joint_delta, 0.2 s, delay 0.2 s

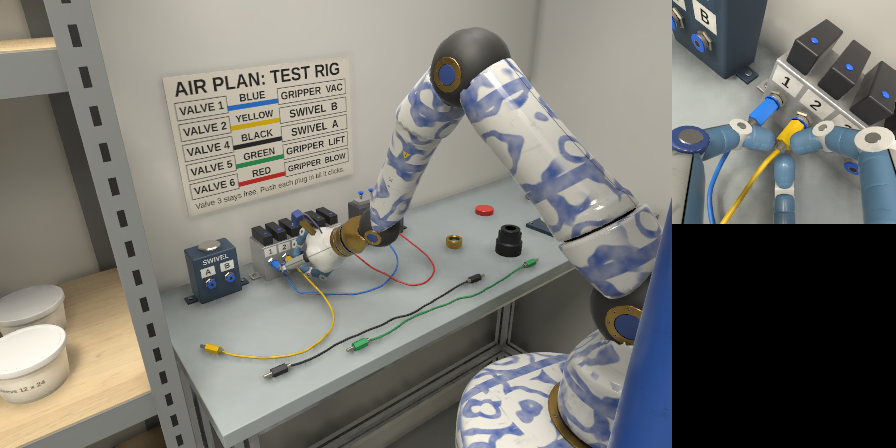R joints -20 40 -3 114 154 34 -68, 638 243 46, 71 47 -53, 49 -86 -10, 16, tips 0 -18 133, 12 7 131, -14 8 132. Torso joints 519. Base. Camera -224 462 532, 85 -32 -41, -37 -93 -5

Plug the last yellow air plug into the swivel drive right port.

R500499500501500500500515t500494500i508505502m493503500 B500500500
